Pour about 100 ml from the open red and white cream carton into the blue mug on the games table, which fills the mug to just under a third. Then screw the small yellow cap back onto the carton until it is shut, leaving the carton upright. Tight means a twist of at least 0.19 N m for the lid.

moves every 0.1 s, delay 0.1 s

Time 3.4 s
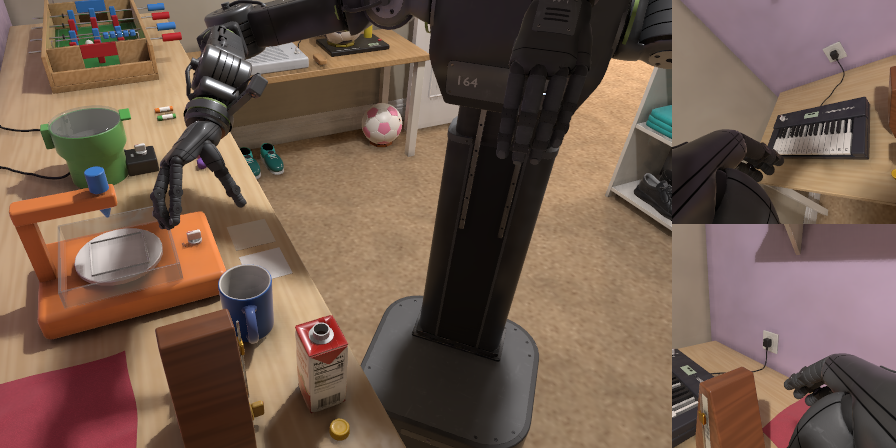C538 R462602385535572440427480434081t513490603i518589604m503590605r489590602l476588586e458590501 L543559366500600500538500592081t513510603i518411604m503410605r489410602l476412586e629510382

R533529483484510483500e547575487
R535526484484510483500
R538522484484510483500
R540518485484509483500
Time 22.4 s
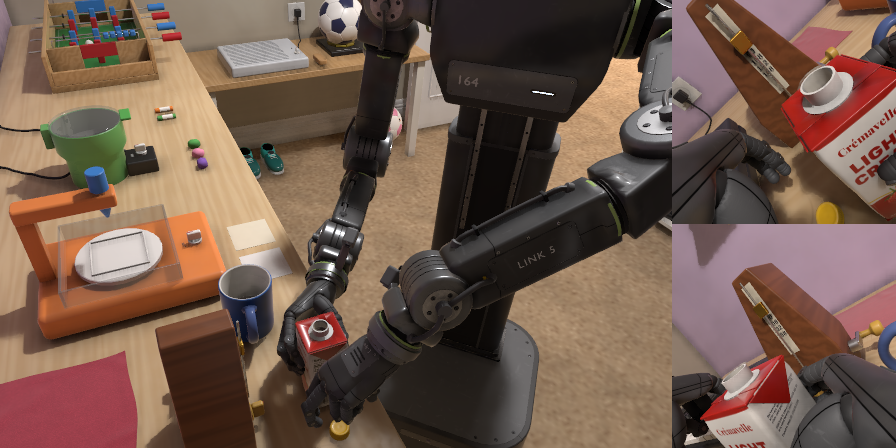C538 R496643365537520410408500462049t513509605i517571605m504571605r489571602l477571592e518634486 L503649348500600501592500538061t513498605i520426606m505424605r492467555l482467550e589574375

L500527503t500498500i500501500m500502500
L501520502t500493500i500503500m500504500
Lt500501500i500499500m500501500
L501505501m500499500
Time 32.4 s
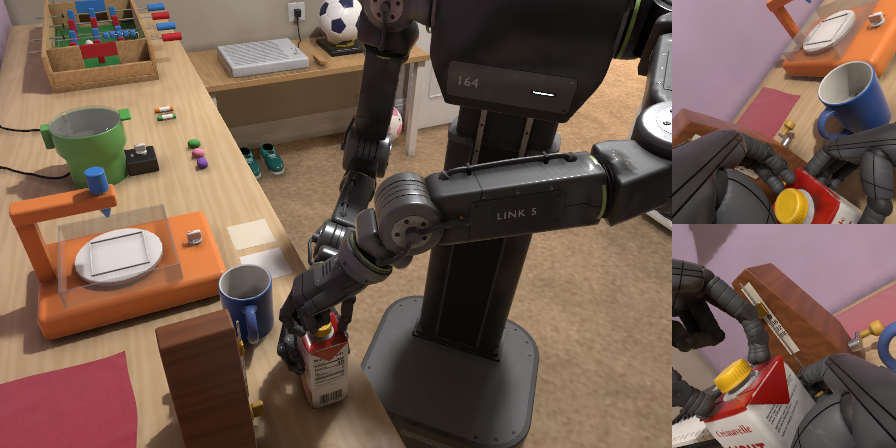C538 R496643365537520410408500462049t513509605i517571605m504571605r489571602l477570592e518634486 L496629365503600499597497523041t513488605i520434605m506434605r491466551l482466546e591569373

L500497500499431502500r500501504l501501503e476505514
L500497499498430502500r500500502
L501497499498433501500l500500501
L501498500498451500500r500500501l500500501
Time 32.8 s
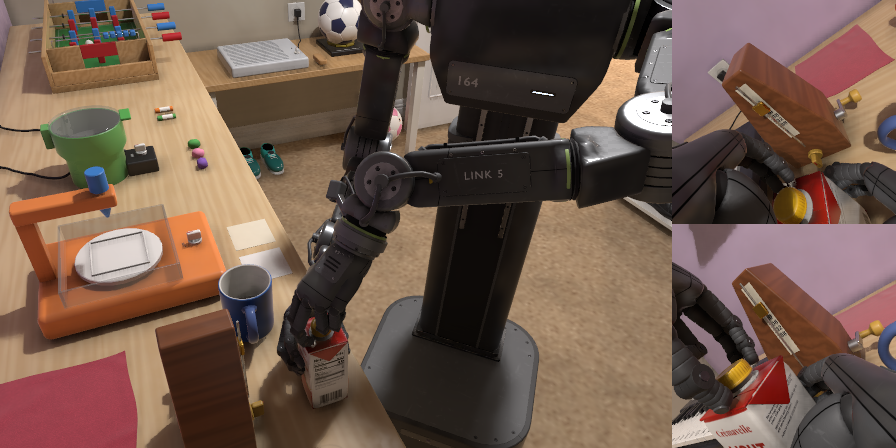C538 R496643365537520409408500462049t513509605i517571605m504571605r489571602l478570591e518634486 L496628365501600501557499582041t513487605i520434605m505434606r491466555l482467549e582571378

L502499501499471500500
L502499501
hold
hold
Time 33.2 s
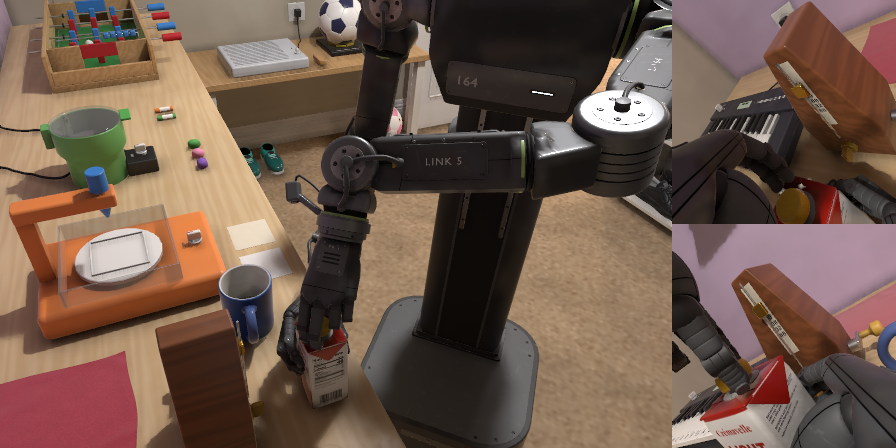C538 R496643365537520410408500462049t513509605i517571605m504571605r489571602l478570591e518634486 L496628364500600500527500596041t513487605i520434605m505434606r491466556l482467550e578572381

hold
hold
Ri500480497l499498501
hold
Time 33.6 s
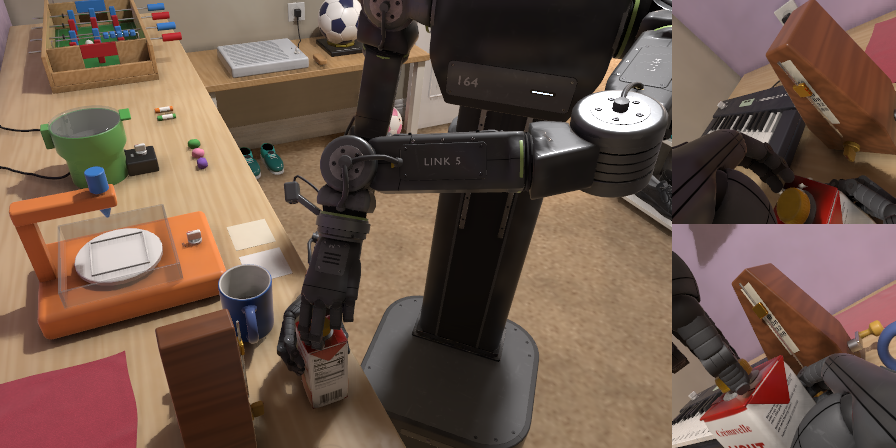C538 R496643365537520409408500462049t513509605i517571605m504571605r489571602l478570591e518634486 L496628364500600500527500596041t513487605i520434605m505434606r491466556l482467550e577572381

L502500500
Rl501499500
hold
hold
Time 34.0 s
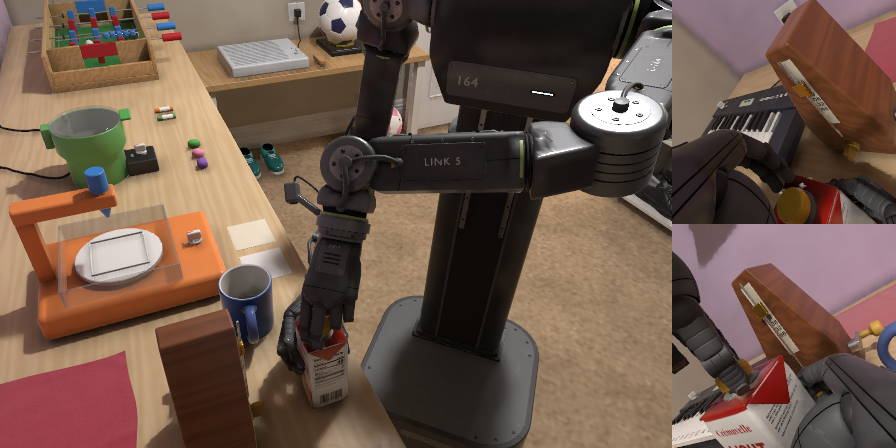C538 R496643365537520410408500462049t513509605i517571605m504571605r489571602l477570592e518634486 L496628364500600500527500596041t513487605i520434605m505434606r491466556l482467550e578572381

Lt500497500i500503500m500503500
Lt500495500i500505500m500505500
L501499501t500495500i500505500m500505500
Lt500495500i500505500m500506500
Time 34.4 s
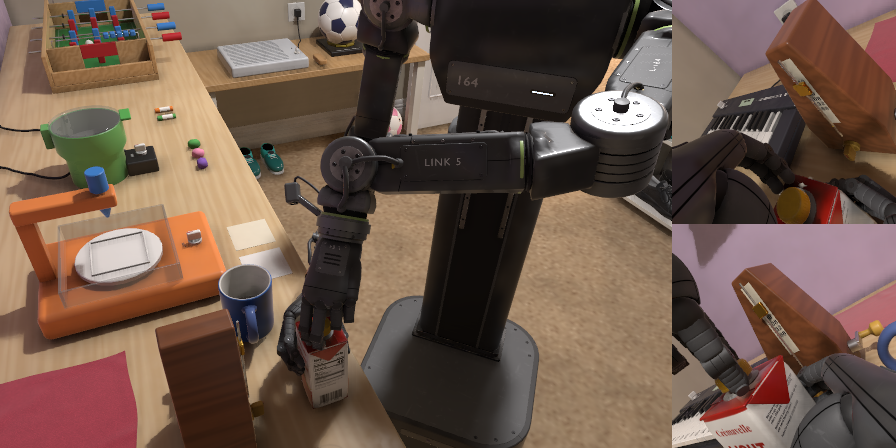C538 R496643365537520410408500462049t513509605i517571605m504571605r489571602l478570592e518634486 L496628364500600500527500596035t513484605i520437605m505437606r491466556l482467550e578572381

Lt500496500i500505500m500506500
Lt500496500i500505500m500506500
Lt500496500i500505500m500506500
Lt500495500i500505500m500506500
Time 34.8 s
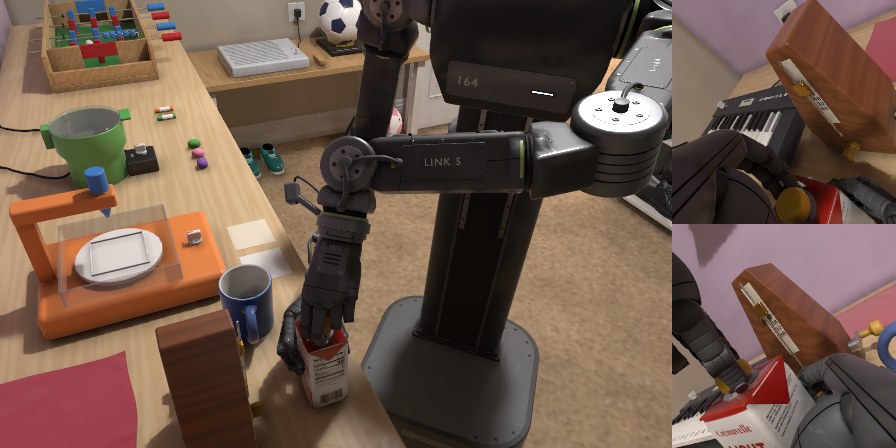C538 R496643365537520410408500462049t513509605i517571605m504571605r489571602l478570592e518634486 L496628364500600500527500596024t513480605i520443605m505443606r491466556l482467550e577572381

L501499501500503500500t500495499i500503499m500503499
L501500501500517500500t501482495i499508498m500508496r500500498l500500498
L501500501500534500500t503471488i498513495m500513493l501500498
L502500500500549500500t503469486i498516494m499516492r500500497
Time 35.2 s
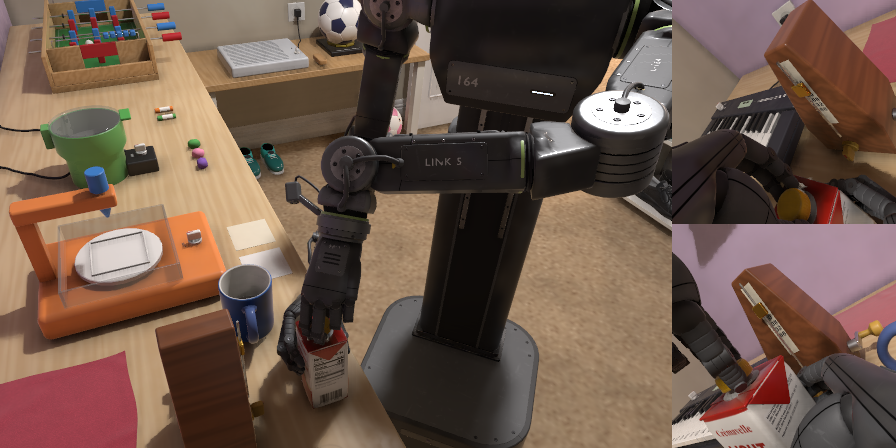C538 R496643365537520409408500462049t513509605i517571605m504571605r489571602l478570592e518634486 L496628365501600500534500594020t513478605i520444605m505445605r491466555l482467549e580572379

L502499501500556500500t503469486i497517494m499517492l501500498
L502499501501558500500t503470487r500500498
L502499501501559501500i497517494r500500498l500500498e524498487
L501499501501559501500t502470487m501516493r500500498l500500498
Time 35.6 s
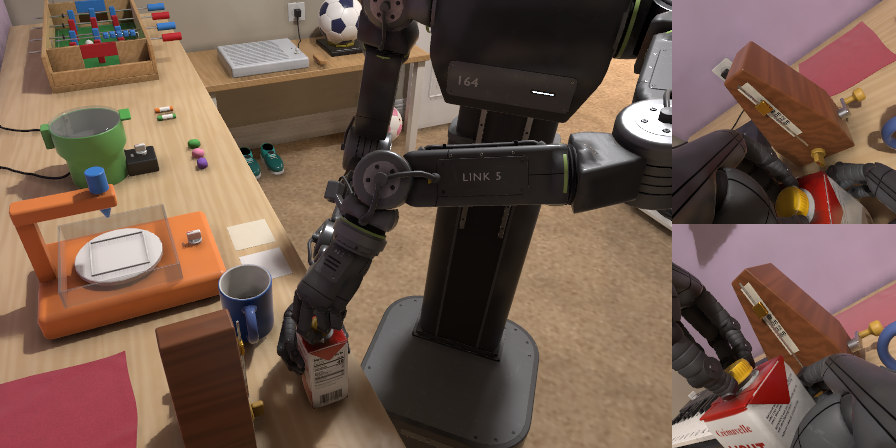C538 R496643365537520410408500462049t513509605i517571605m504571605r489571602l478570592e518634486 L496629365502600500580498560018t514476604i519444605m503446605r492466552l483467547e590571374

L501499500501559501500
L501499500501558502500r500500498l500499498
L501499500501559502500
Ri500481497l499499500 L500499500501559501500
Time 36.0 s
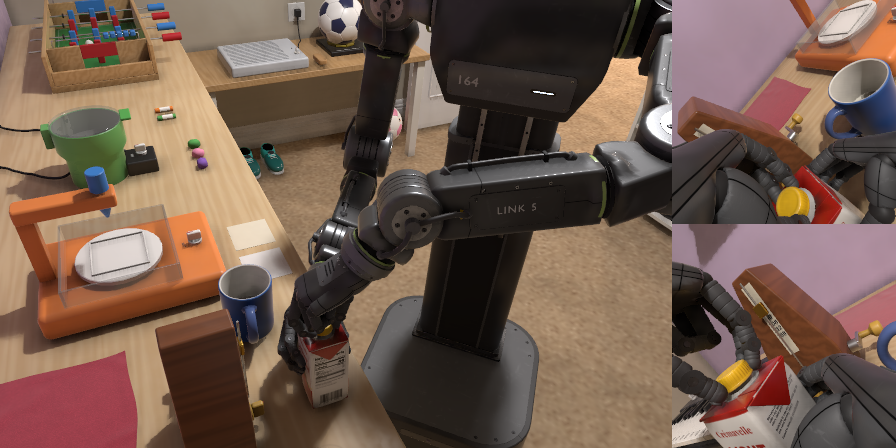C538 R496643365537520409408500462049t513509605i517570605m504571605r489571602l478570592e518634486 L496629365502600500600498501018t514476604i520445605m504446605r492466550l482467545e591574374

L501499501501557501500t501470487r500499498l500499499
L501499503501542502500
L501499503501525502500
Rl500498500
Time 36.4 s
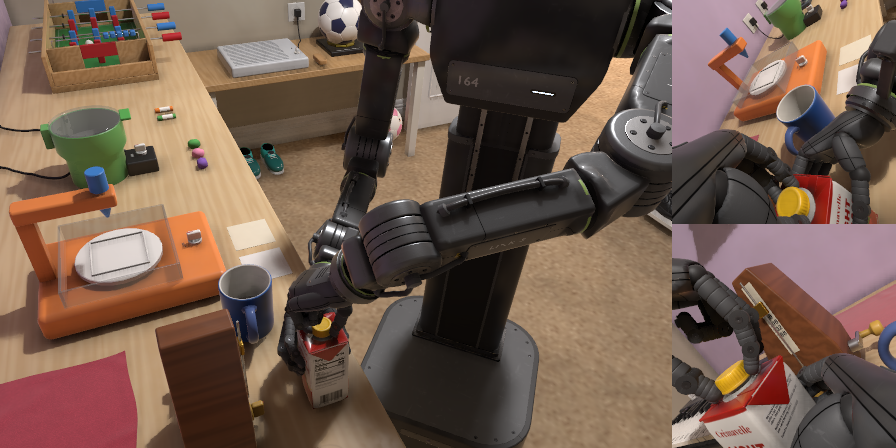C538 R496643365537520409408500462049t513509605i518570605m504571605r489571602l477570592e518634486 L496629364501600500586499448018t514476604i520445605m504446605r492466548l482466544e581576380

hold
L502499501
hold
hold
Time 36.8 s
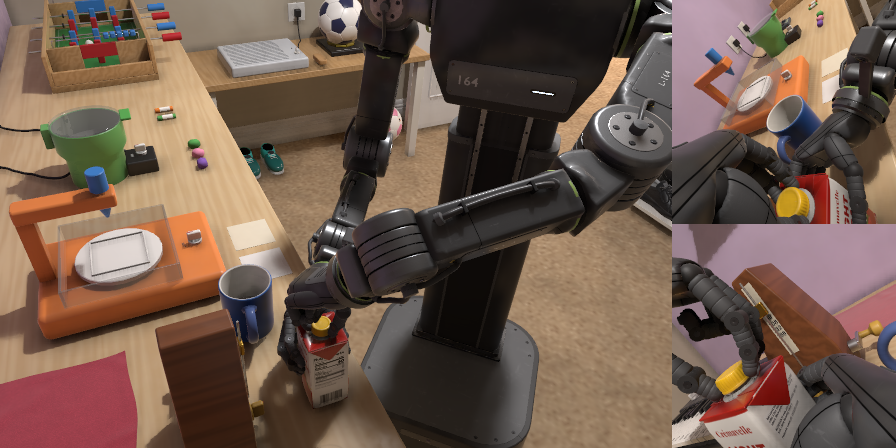C538 R496643365537520409408500462049t513509605i518570605m504571605r489571602l477570591e518634486 L496629365500600500583500444018t513476604i520445605m504446605r492466548l482465544e580576381

L502499501499499500500t500477491i498513496m501512495r500499499l500499499
Rl500497501 L502499501499498500500t500492498i499505499m501504499r500499500l500500499
L502499501500496500500t500501500i500499500m500499500r500501500l500500501
L501499501500491500500i500499500r500501500l500501501
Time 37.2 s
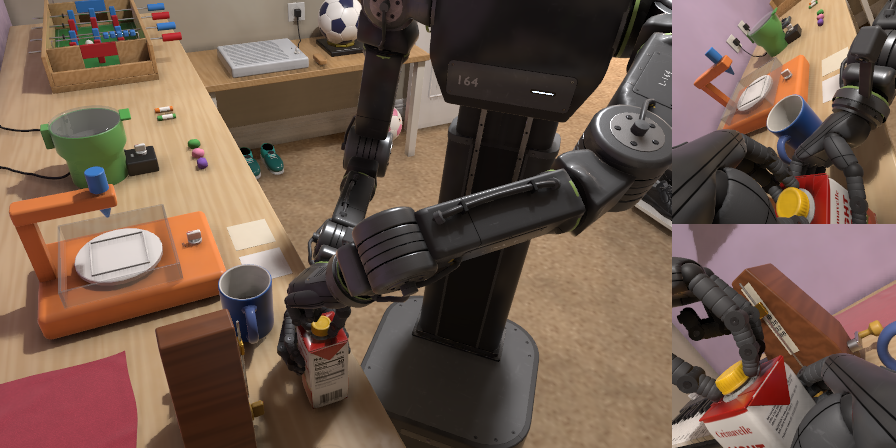C538 R496643365537520409408500462049t513508605i518570605m504571605r489571602l477570592e518634486 L496629365500600500583499445020t513477604i520445605m504445606r492465548l482465543e581576380

Rl500499500 L501499500500475500500t501501500i500498500m499499500
L501499501499457500500t501502500i500498500m499498500e533491478
L502499501499443500500t501505500i500494500m500495500r500500501l501500501
L502499502500437501500t500510500i500489500m501490499r500500503l501501503
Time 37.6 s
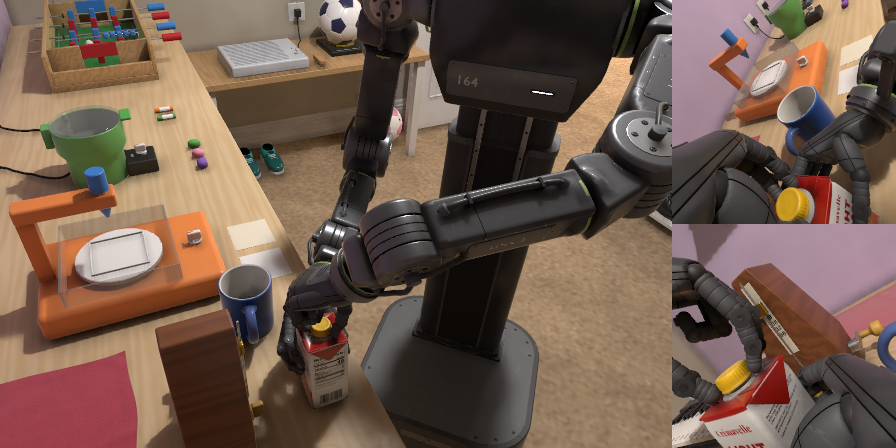C538 R496644365537520410408500462049t513509605i518570605m504571605r489571602l477570592e518634486 L496629364502600499596498471025t513480605i520442606m503443606r492466548l481466544e589574375

L501499503501435502500t499507500i500492500m502492499r500501503
L500499503500434503500i500497500r500500505
L499498502500433503500r500500504l500500501
L499498501499436503500l500500501
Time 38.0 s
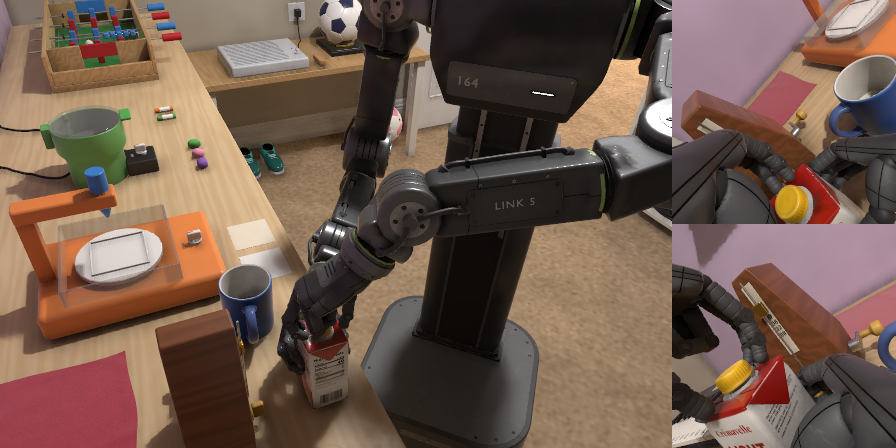C538 R496644365537520410408500462049t513509605i518570605m504571605r489571602l477570592e517634486 L496629365503600500592497538041t513487605i520434606m505434605r492466552l482467547e590569373

L499497500499452502500r500500502l500500501e480508512
L500498500r500500502l500500501
Ll500500501
L502499500499496500500l500500501
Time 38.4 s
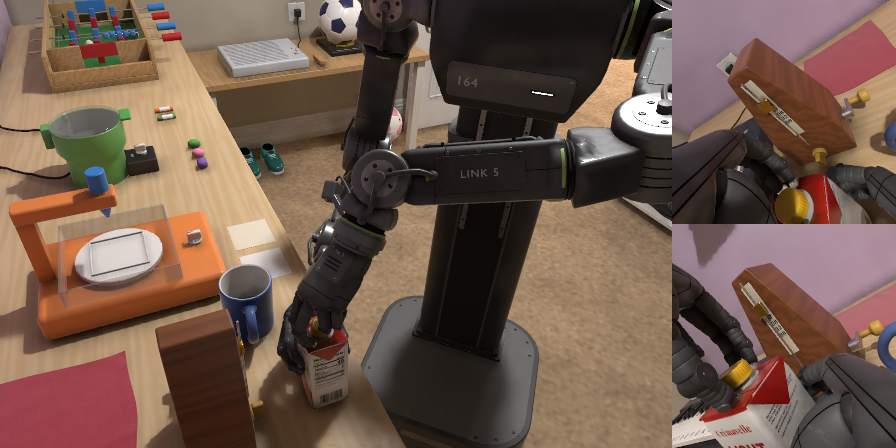C538 R496643365537520410408500462049t513509605i518570605m504571605r489571602l477570592e518634486 L496628365500600500564500577041t513488604i520434606m505434605r492466555l482467548e585570376

Rt501535490r501496499l501498500 Ll500500502
hold
hold
Lt500497500i499504500m500502500
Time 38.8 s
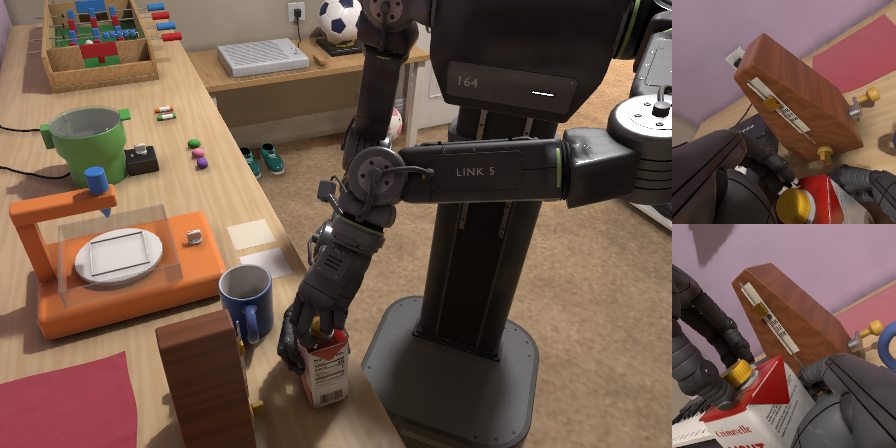C538 R496644365537520410408500462049t513509605i518570605m504571605r490571602l478570592e518634486 L496628364500600500562500578041t513488604i520434606m505434605r492466556l482467550e585570376

L501500501500501500500t500495500i499506500m500505500
Lt500495500
L501500501500502500500t500495500i500506500m500505500
Lt500496500i500506500m500504500
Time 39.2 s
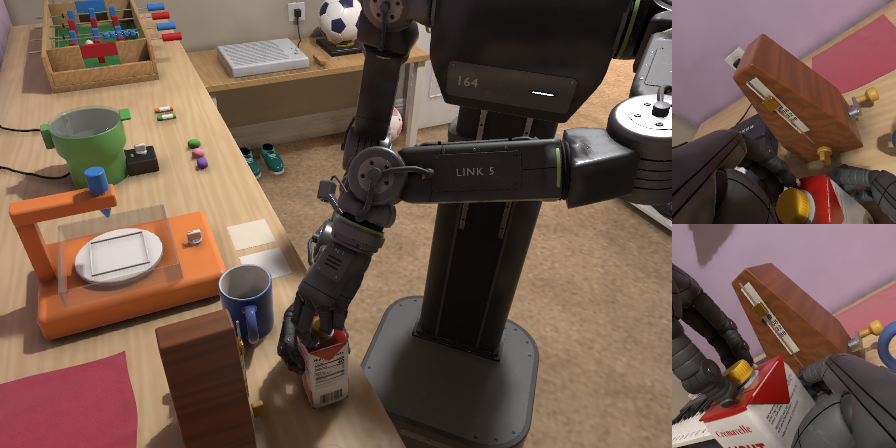C538 R496644365537520410408500462049t513509604i518570605m504571605r490571602l478570592e518634486 L496629365500600500563500578032t513483605i520440606m505438605r492466556l482467550e585571376

L501499501500502500500t500496500i500506500m500504500
Lt500496500i500506500m500504500
Lt500495500i500501499m500504500
Lt499500500m500504500
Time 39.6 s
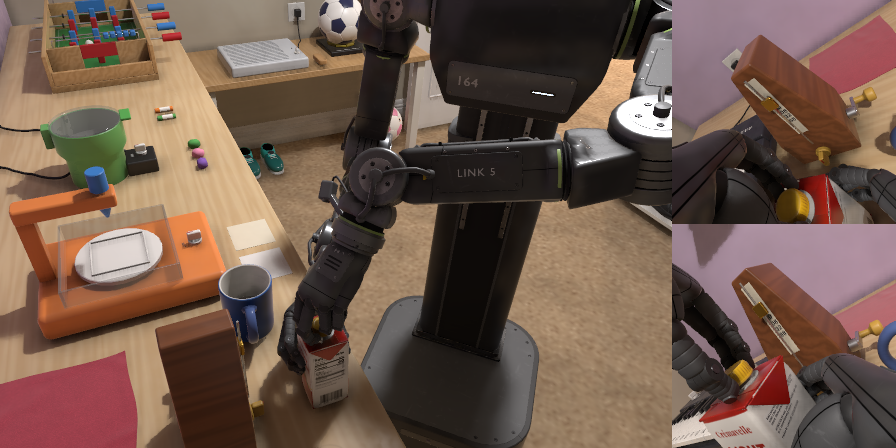C538 R496644365537520410408500462049t513508604i518570605m504570605r490571602l478570592e518634486 L496629365501600500564500577023t513480605i520445606m505443605r492466556l482467550e586570376

Lt500498499i500504499m501500500
Lt501487496i499511498m500505498r500500499l501500499
Lt502476492i498515496m500509496r500500497l501500498
L501499500500501500500t502476492m499511496
